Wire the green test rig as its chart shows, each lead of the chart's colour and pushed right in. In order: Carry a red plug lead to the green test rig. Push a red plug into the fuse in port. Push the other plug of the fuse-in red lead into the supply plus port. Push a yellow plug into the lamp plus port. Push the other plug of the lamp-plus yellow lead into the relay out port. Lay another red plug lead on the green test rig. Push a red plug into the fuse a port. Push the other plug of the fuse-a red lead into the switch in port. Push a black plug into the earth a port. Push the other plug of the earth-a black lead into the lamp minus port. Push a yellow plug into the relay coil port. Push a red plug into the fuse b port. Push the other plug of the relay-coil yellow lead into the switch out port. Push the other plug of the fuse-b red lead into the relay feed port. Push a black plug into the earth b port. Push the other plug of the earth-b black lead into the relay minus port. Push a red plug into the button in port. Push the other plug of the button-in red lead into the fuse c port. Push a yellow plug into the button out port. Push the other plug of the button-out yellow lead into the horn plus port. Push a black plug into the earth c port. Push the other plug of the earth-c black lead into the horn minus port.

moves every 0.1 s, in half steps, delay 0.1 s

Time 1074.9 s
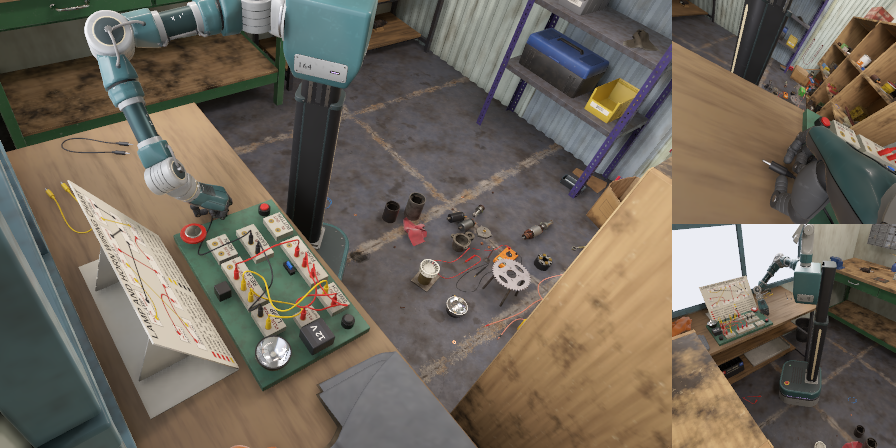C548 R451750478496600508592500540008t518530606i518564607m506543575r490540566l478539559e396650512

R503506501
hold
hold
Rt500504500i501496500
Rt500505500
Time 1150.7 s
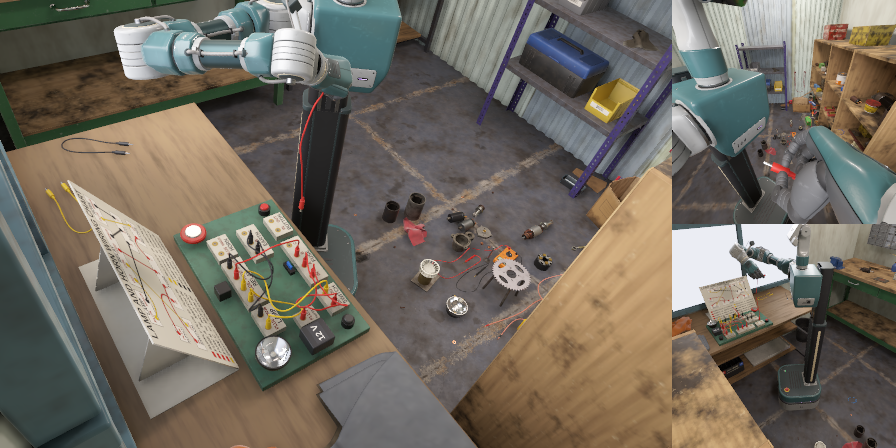C548 R507642480483579559596500528000t519535606i520556608m507545563r490543556l478542550e423630476

B492466420
B493468425
B493470431
B494473438
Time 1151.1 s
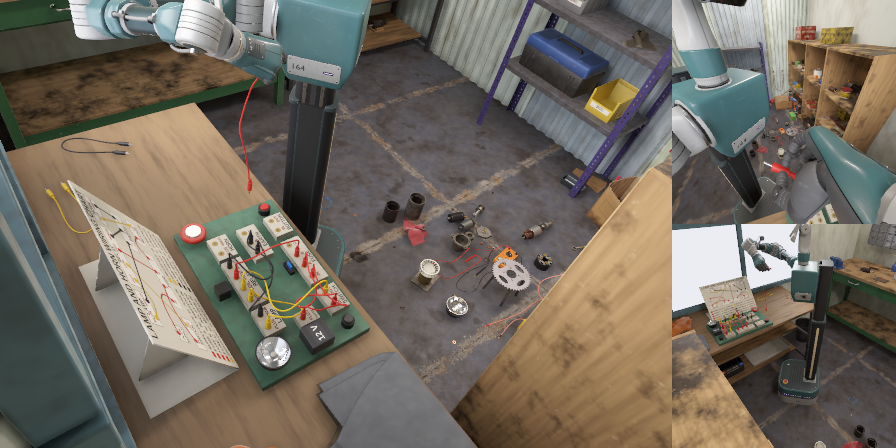C548 R474642491499579561600500503000t519535606i520556608m507545563r490543556l478542550e389630511

B495476445
B496480453
B496483462
B498487471
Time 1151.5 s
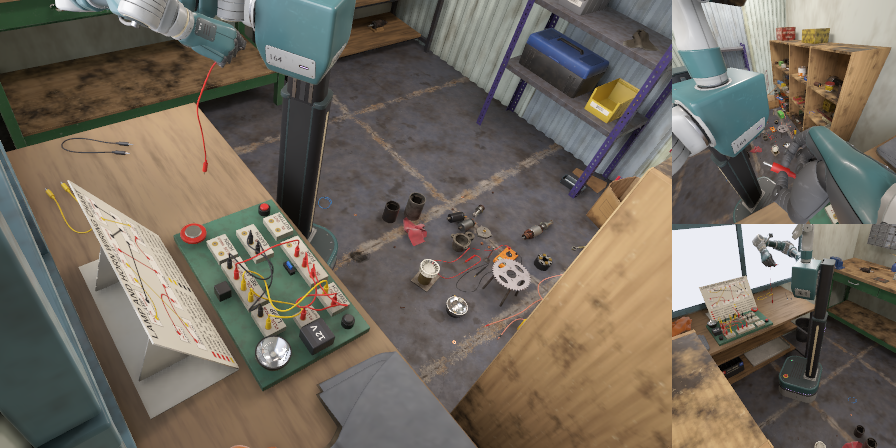C548 R457642500507579561599500489000t519535606i520556608m507545563r490543556l478542550e378630528

B499492481
B500497491
hold
hold
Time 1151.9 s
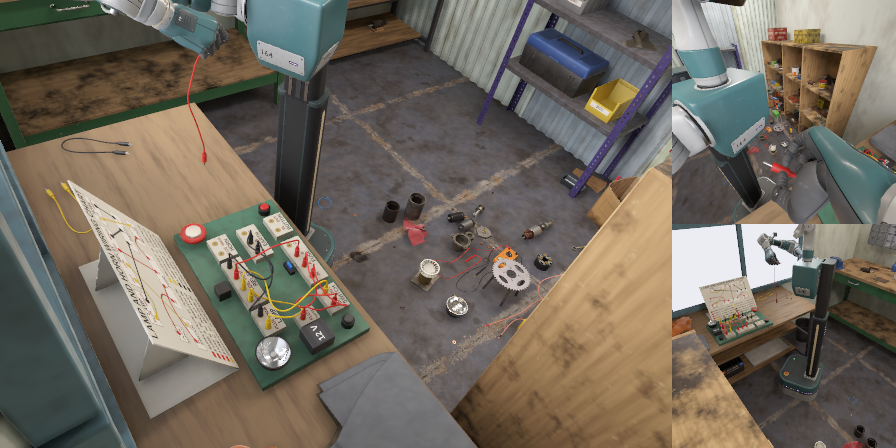C548 R450642505511579560598500483000t519535606i520556608m507545563r490543556l478542550e373630537

hold
hold
hold
hold
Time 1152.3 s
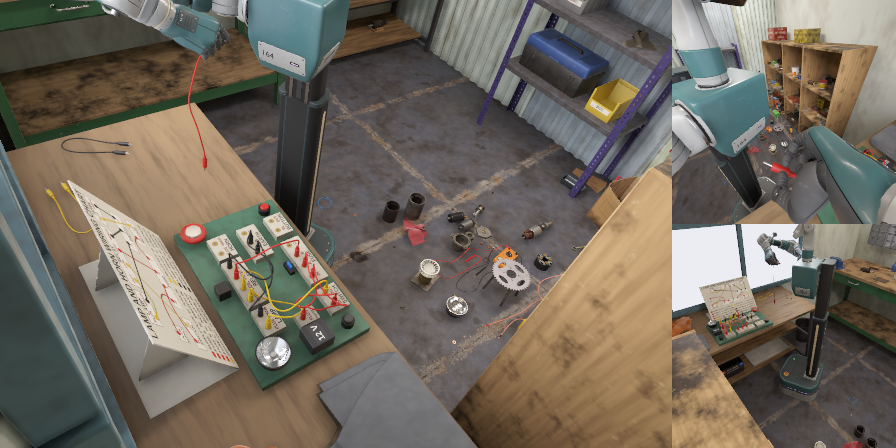C548 R451642505511579560599500483000t519535606i520556608m507545563r490543556l478542550e373630538

hold
hold
hold
hold
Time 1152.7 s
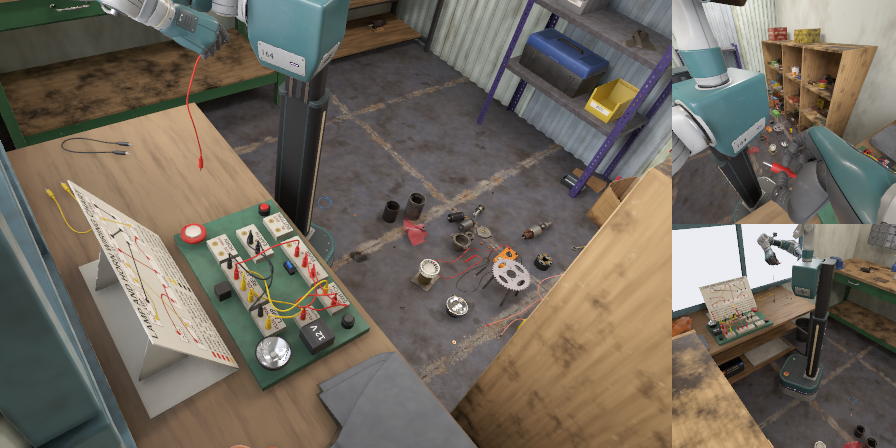C548 R451642505511579560599500483000t519535606i520556608m507545563r490543556l478542550e373630538

hold
hold
hold
hold
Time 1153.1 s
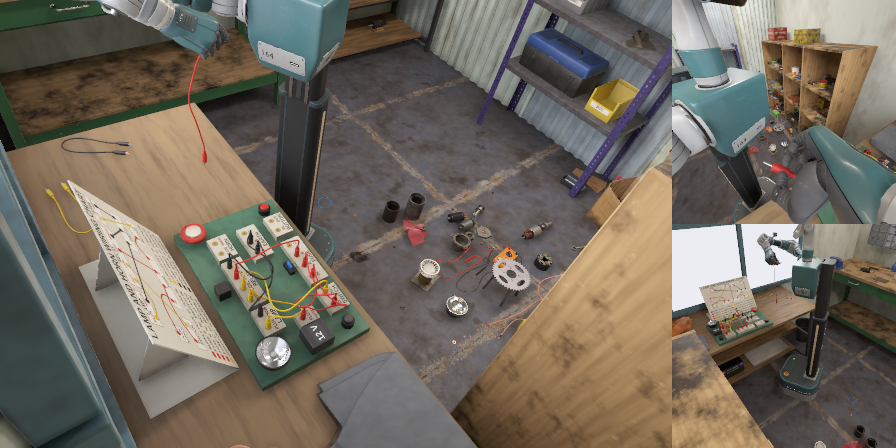C548 R450642505511579560599500483000t519535606i520556608m507545563r490543556l478542550e373630538

hold
hold
hold
hold
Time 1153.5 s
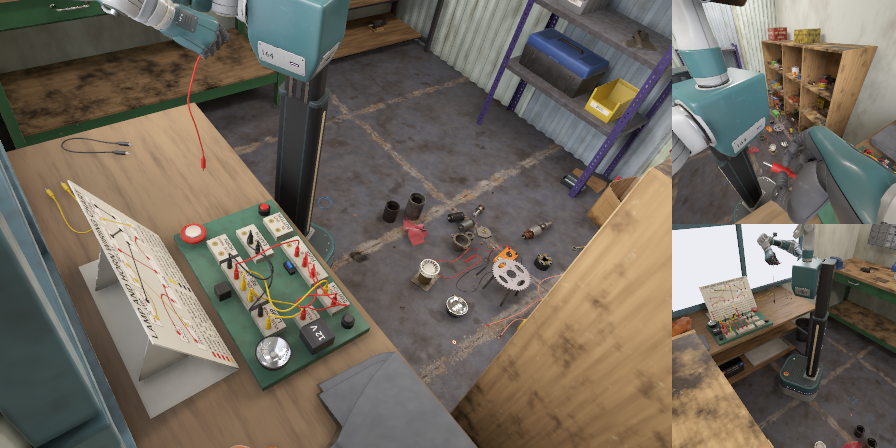C548 R450642505511579560599500483000t519535606i520556608m507545563r490543556l478542550e373630538

hold
hold
hold
hold
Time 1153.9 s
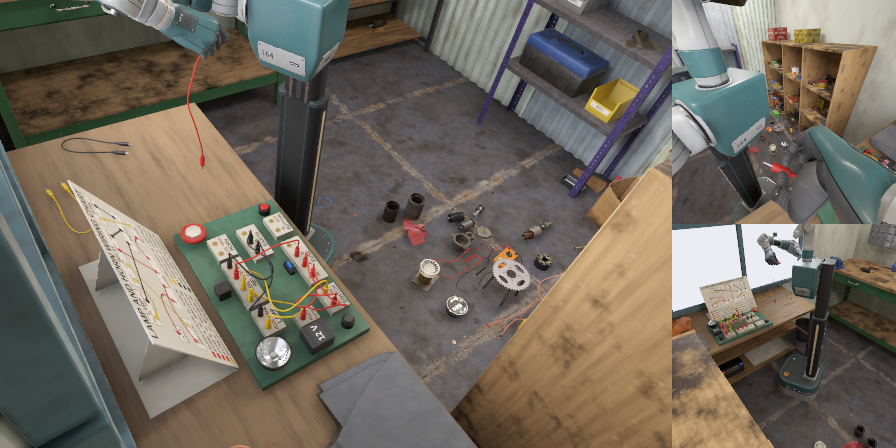C548 R450642505511579560599500483000t519535606i520556608m507545563r490543556l478542550e373630538

hold
hold
hold
hold
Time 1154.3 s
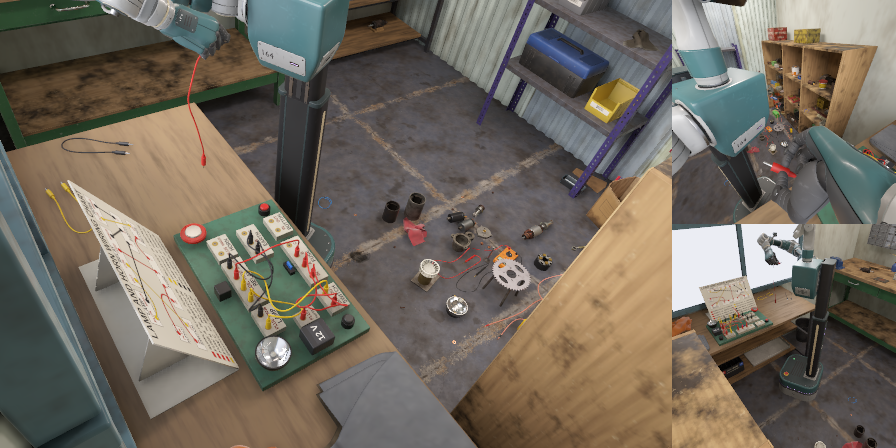C548 R450642505511579560599500483000t519535606i520556608m507545563r490543556l478542550e373630538

hold
hold
hold
R504502501
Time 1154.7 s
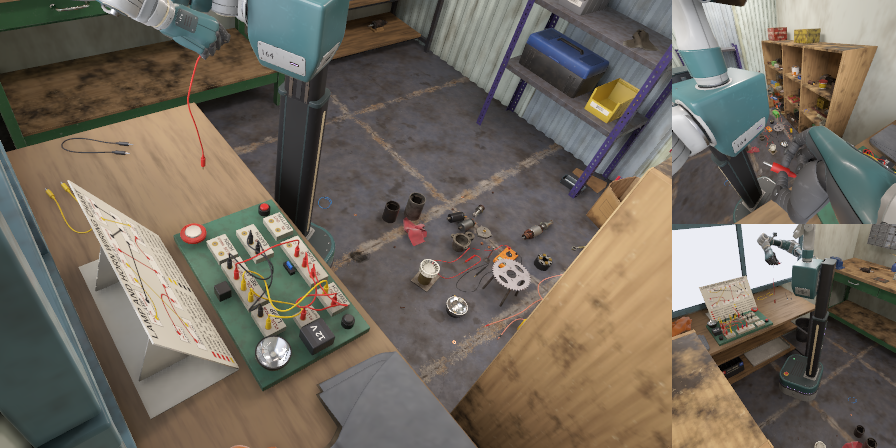C548 R450642505511579560599500483000t519535606i520556608m507545563r490543556l478542550e373630538

R504504501
R506512498
R506522498
R506536494
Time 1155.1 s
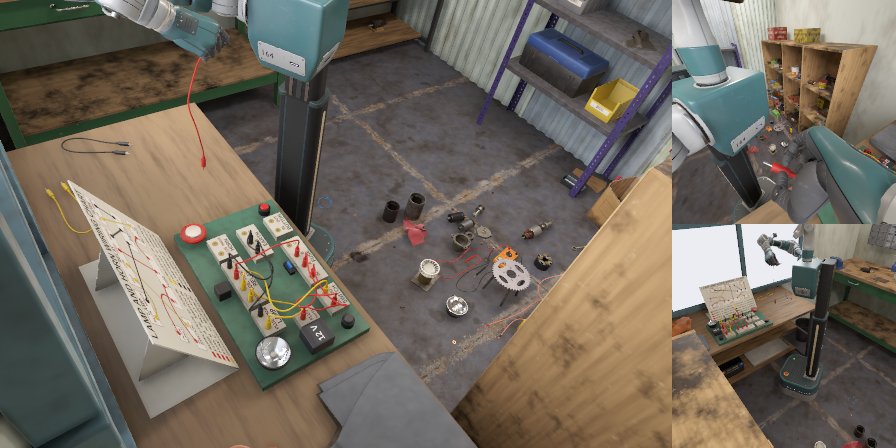C548 R451643505511579560599500483000t519535606i520556608m507545563r490543556l478542550e373630537

R508548491
R507556489
R507562489e499524498
R507560489
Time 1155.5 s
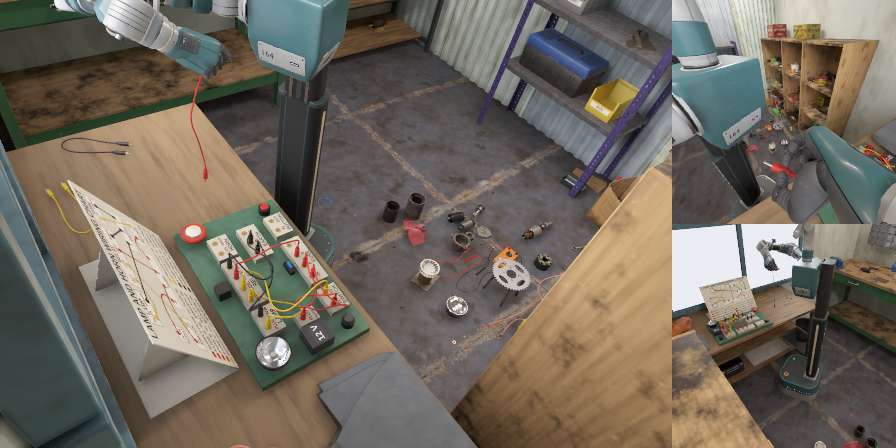C548 R451654503511579561599500483000t519535606i520556608m507545563r490543556l478542550e373635536

R509554489
R508542493
R507530496
R506516500
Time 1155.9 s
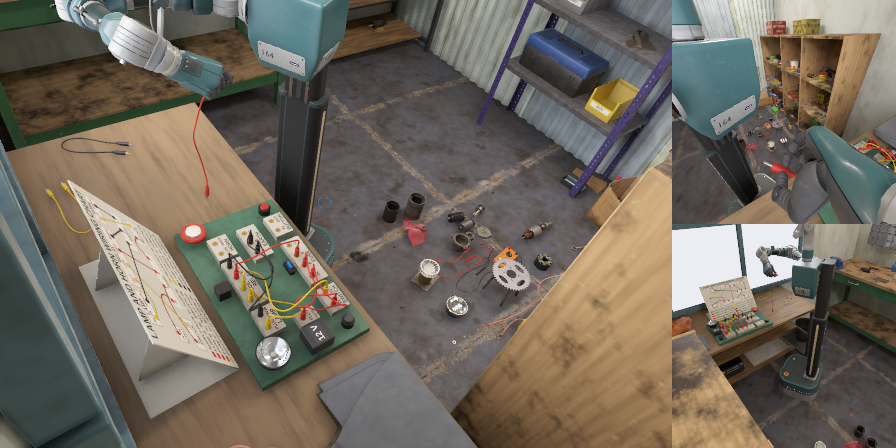C548 R453665500511579561599500483000t519535606i520556608m507545563r490543556l478542550e373640535

R505508502
R505502502
hold
hold
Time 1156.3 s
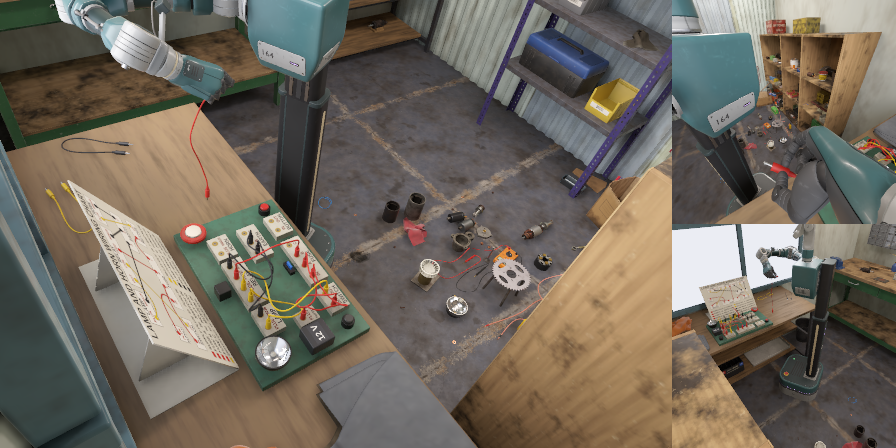C548 R453666501511579561599500483000t519535606i520556608m507545563r490543556l478542550e373641535

hold
hold
hold
R508500497498500501500
R511500496496500501500
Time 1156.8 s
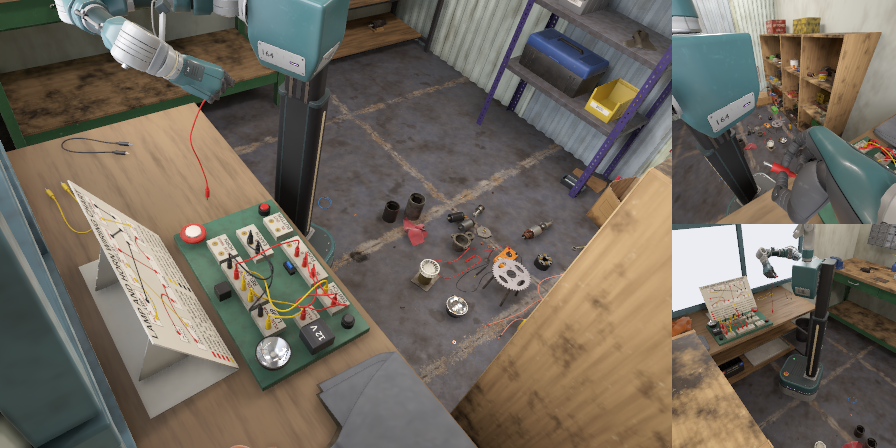C548 R453666501511579560599500483000t519535606i520556608m507545563r490543556l478542550e373641535

R515500495496500501500
R515500495494498502500
R517500494494498500500
R521500493492498501500
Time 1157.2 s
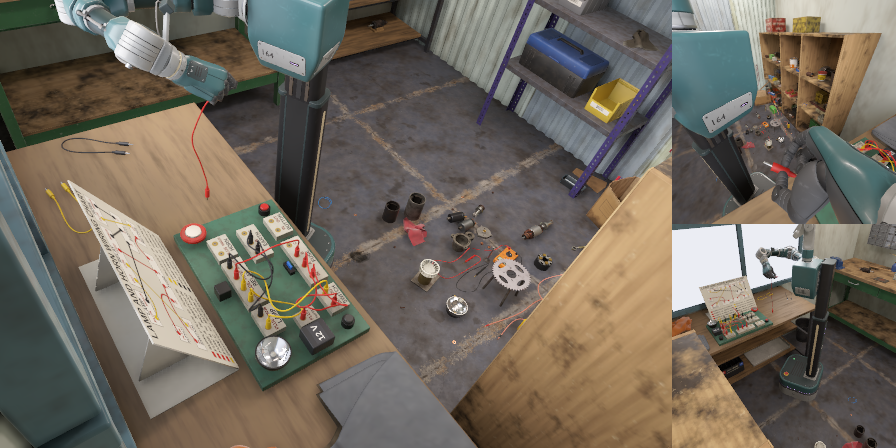C548 R455666499510581558599500483000t519535606i520556608m507545563r490543556l478542550e374640533

R524502490490500501500
R529502486490500501500
R534504482488498502500
R537506479486498503500e516488471
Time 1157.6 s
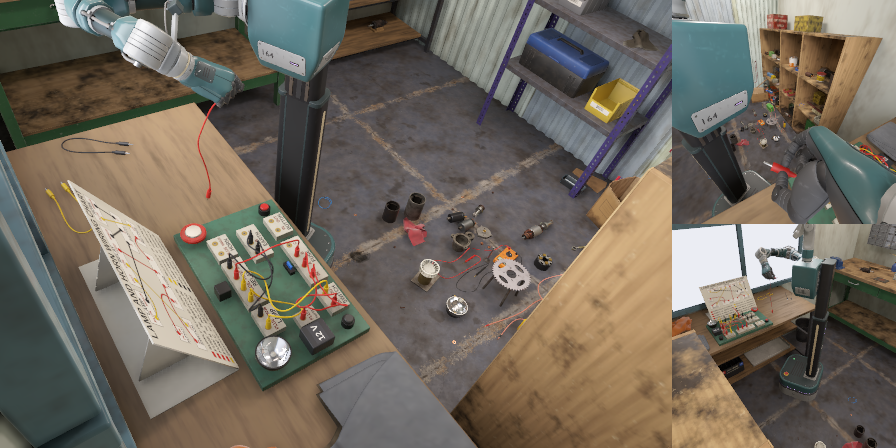C548 R460667496509585553599499484000t519535606i520556608m507545563r490543556l478542550e376640529

R542508475484498503500
R544510474482498504500
R545514472478498503500
R543516473476498504500
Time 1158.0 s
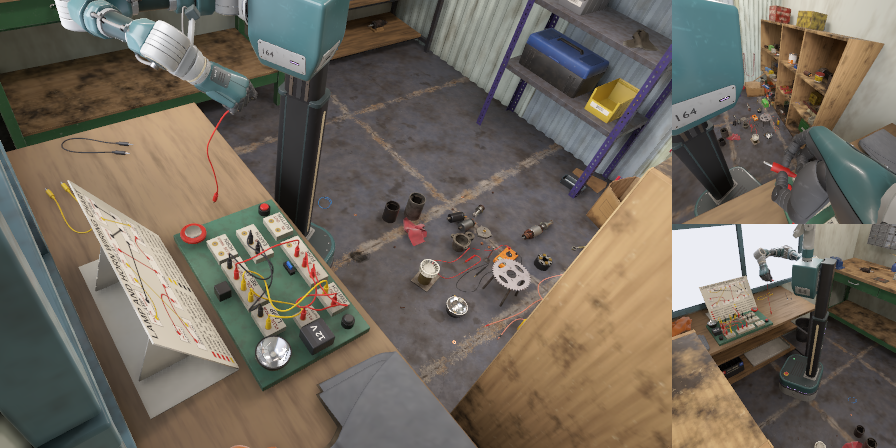C548 R467668491506589544599500486000t519535606i520556608m507545563r490543556l478542550e379638523

R545518470473500503500e519490475
R547522465470500504500
R548530462468502505500
R551534464466502505500
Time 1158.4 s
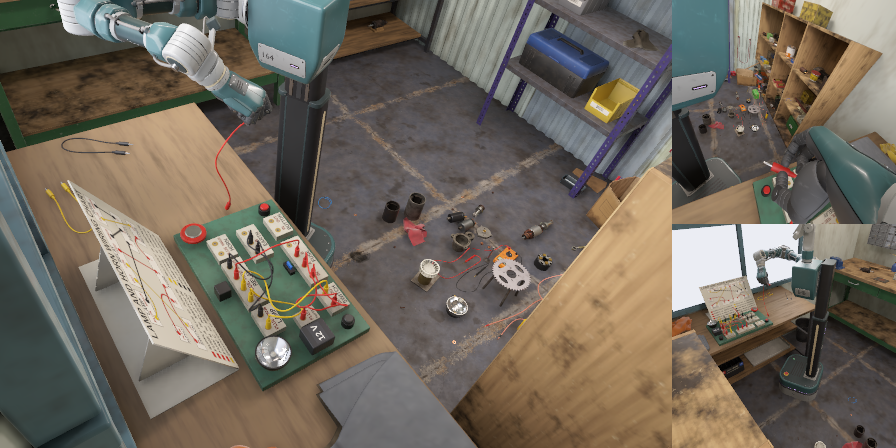C548 R475673484503596527599500487000t519535606i520556608m507545563r490543556l478542550e383637517

R552542466463502504500
R551542464461502505500t502507497i501492495
R546544467461502505500
R543546471461502505500
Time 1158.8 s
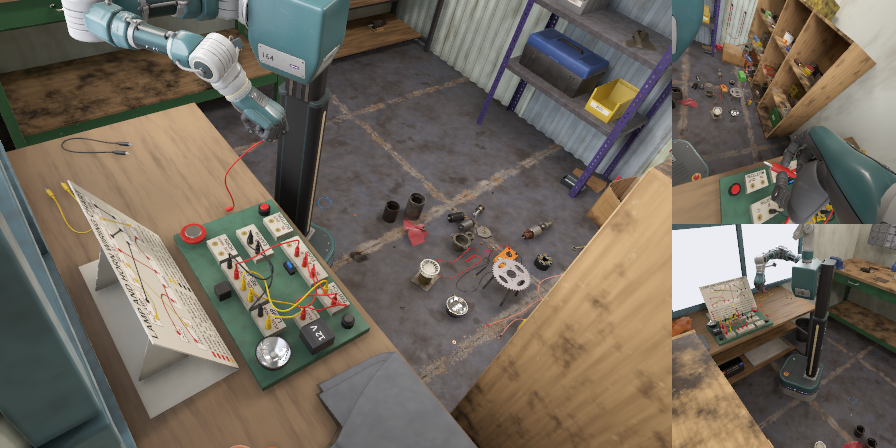C548 R486682474500600499599500485000t519535606i521556608m507545563r490543556l478542550e390636509

R540548474460502505500
R539548472460502507500
R535550473460500507500
R532550476460500505500
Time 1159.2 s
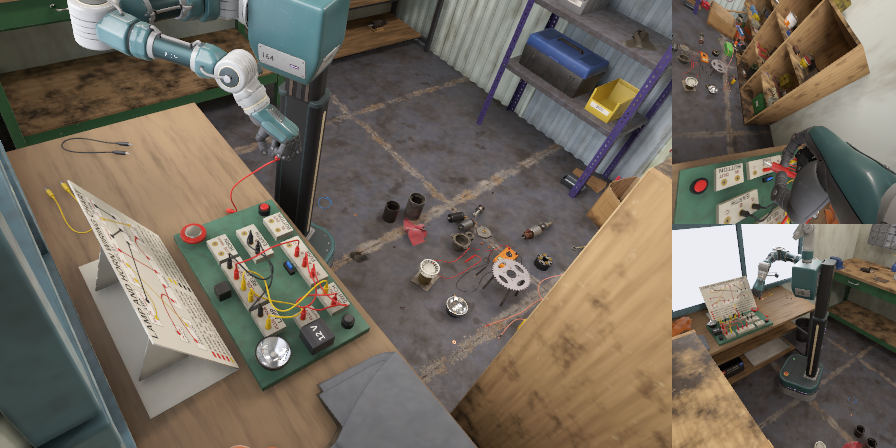C548 R493690468495597476599501484000t520535606i521555608m507545563r490543556l478542550e393637505

R523550482460502505500
R515550489461502505500
R508550493463502504500
R503552497463502504500
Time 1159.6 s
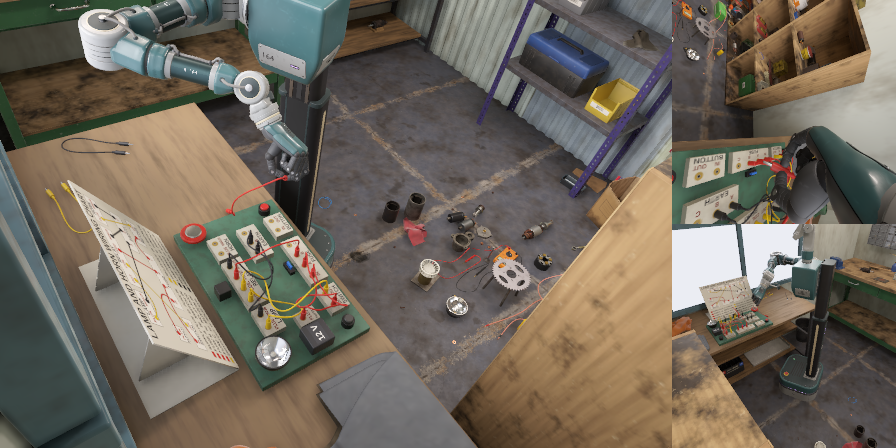C548 R497700462492586450599500484000t520535606i521555608m507545563r490543556l478542550e397647502

R499550498466502505500
R497546497468502505500
R497542497470502504500
R499542496472502503500t501509496i500491495
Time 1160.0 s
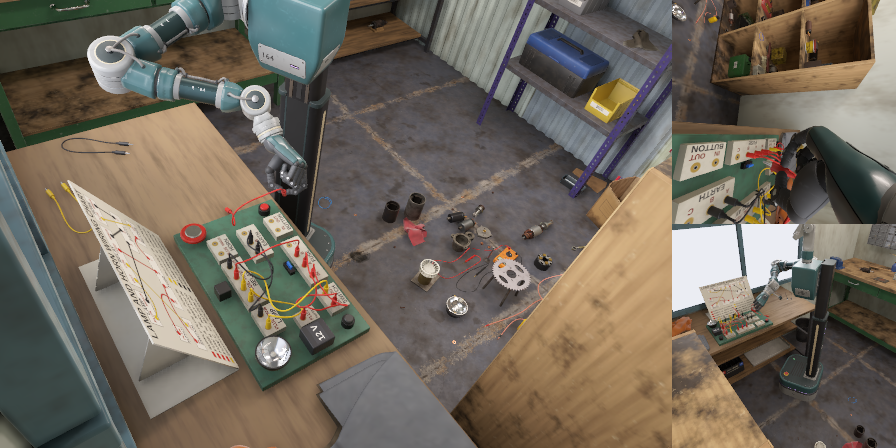C548 R497709461488572432598499482000t520535606i521555608m507545563r490543556l478542550e398663505

R498542494475502502500
R499542496478500503500e503548533
R499538498480500503500
R500534500484500503500
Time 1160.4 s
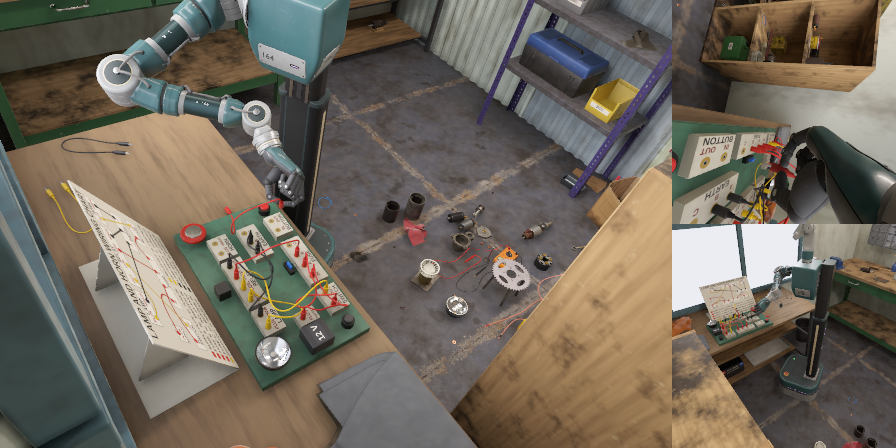C548 R496718459486557419598498482000t520534607i522555608m507545563r490543556l478542550e399678513

R500534500488500502500
R501528497490500501500
R502526499
R503522501496500501500
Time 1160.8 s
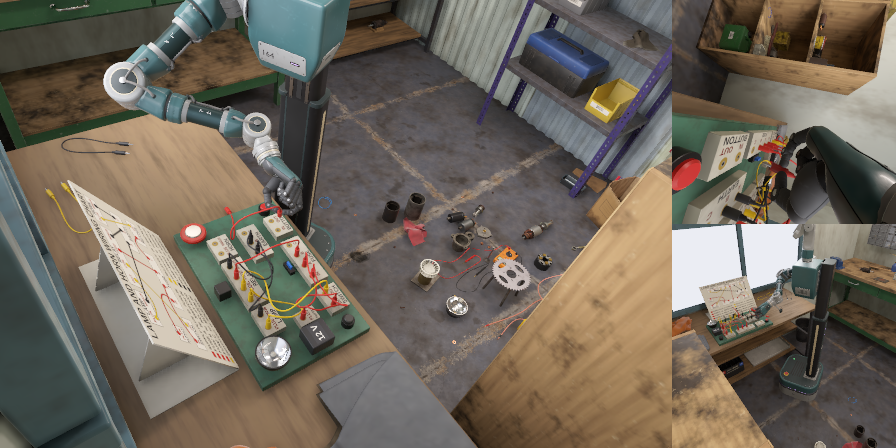C548 R496724459486551415598497482000t520534607i522555608m507545563r490543556l478542550e399683516

R501518502496500501500
R502516499496500501500
R501514497496500501500
R504514499
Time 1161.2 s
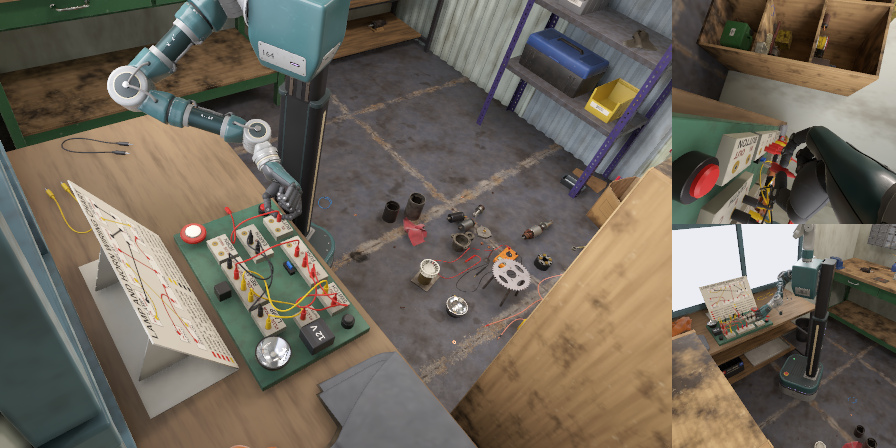C548 R495728458485548414598497482000t520534607i522555608m507545563r490543556l478542550e400687519

R503508501498500501500
hold
hold
hold
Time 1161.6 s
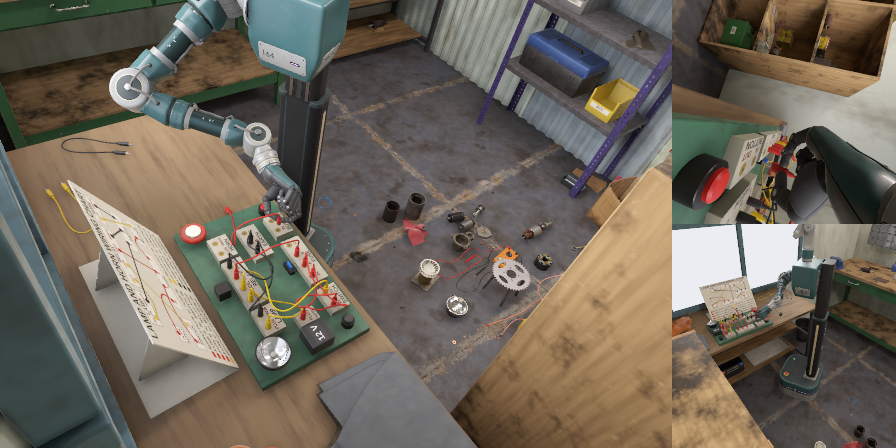C548 R496730458485547413598497482000t520534607i522555608m507545563r490543556l478542550e400688520

hold
R502500499497500499500
R502502499494500500500
R500504500491502499500e501510510
R501506502487502498500
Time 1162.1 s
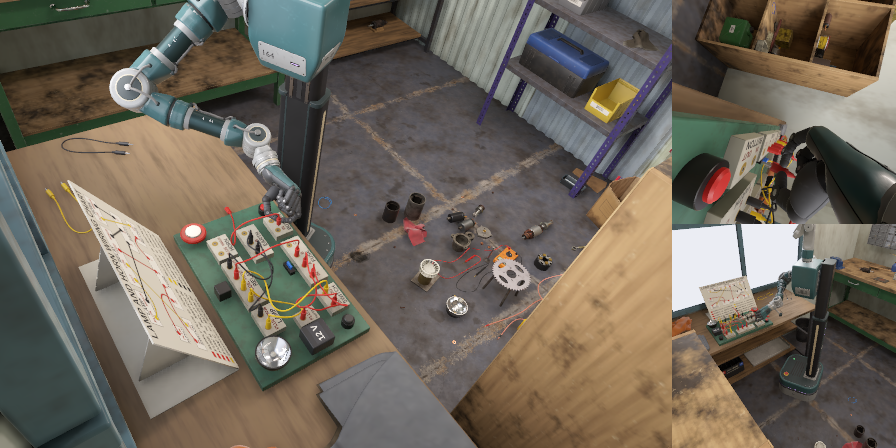C548 R495730458485545412598497482000t520534607i522555608m507545563r490543556l478542550e400689521

R501506502485502499500
R503506501485500499500
R502506499485500499500
R503508501487502498500
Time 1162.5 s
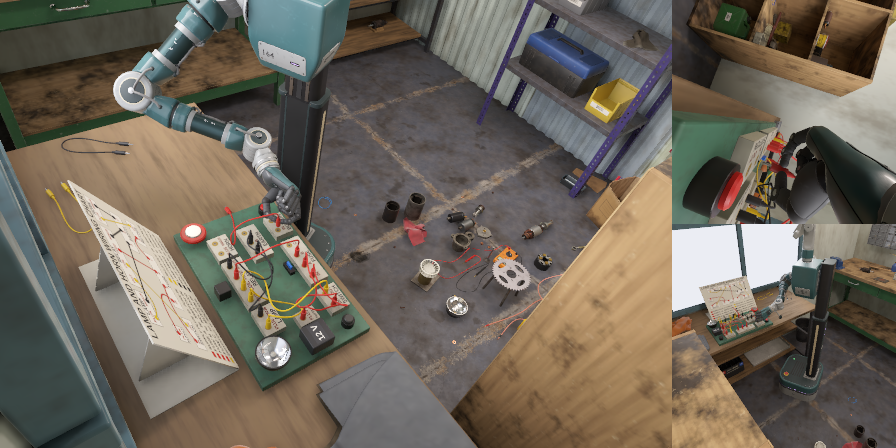C548 R495731458485537408598494481000t520534607i522555608m507545563r490543556l478542550e401693524

R503506503489502498500
R503504503491500499500
hold
hold
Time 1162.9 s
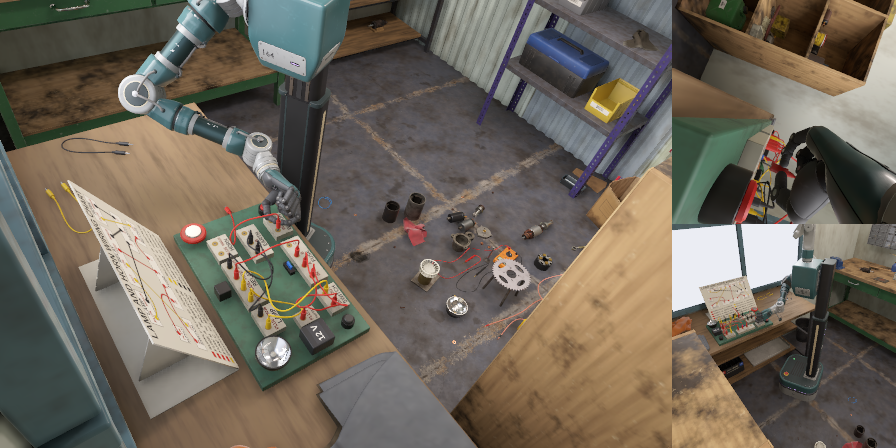C548 R495731458485530406598491481000t520534607i522555608m507545563r490543556l478542550e402696528

hold
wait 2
Rt502510495
R503502501
hold
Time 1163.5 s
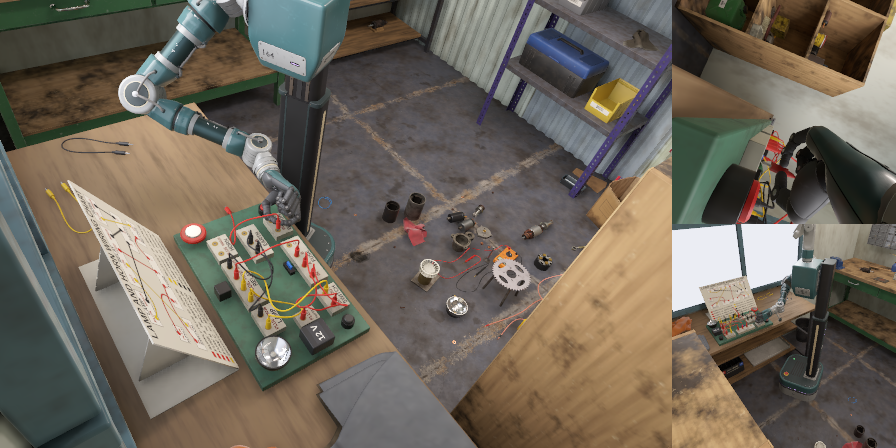C548 R495732458485529406598491481000t520535607i522555608m507545563r490543556l478542550e402697528

R503504501
hold
R503502501
R504502501
